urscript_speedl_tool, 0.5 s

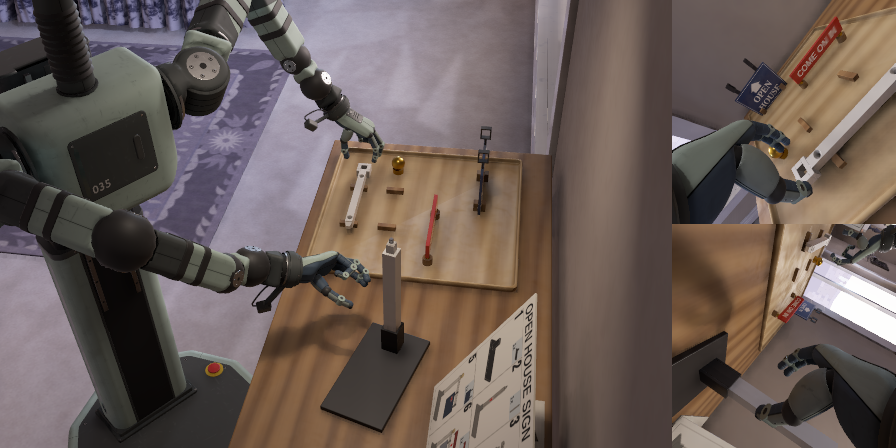R -20 1051 1046, 80 42 -42, 46 0 89, 52, tips 13 7 105, 20 71 105, 5 72 105, -9 34 55. L 0 1099 1533, 0 100 0, -98 0 19, 52, tips 12 -7 104, 20 -71 105, 5 -71 105, -8 -34 55. Base. Camera 1918, -3 65 76, 100 5 0

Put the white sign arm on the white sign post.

speedl(in_tool([0.000, 0.000, 0.000, 0.00, 0.00, 0.00]), a=5) # right
rq_move(91) # right
set_thumb([0.000, 0.000, 0.000]) # right
set_index([0.000, 0.000, 0.000]) # right
set_middle([0.000, 0.000, 0.000]) # right
set_ring([0.000, 0.000, 0.000]) # right
speedl(in_tool([-0.012, -0.001, -0.003, 0.00, 0.00, 0.00]), a=5) # left
rq_move(80) # left
set_thumb([0.000, 0.000, 0.000]) # left
set_index([0.000, 0.000, 0.000]) # left
set_middle([0.000, 0.000, 0.000]) # left
set_ring([0.000, 0.001, 0.002]) # left
set_base([0.000, 0.000, 0.000])
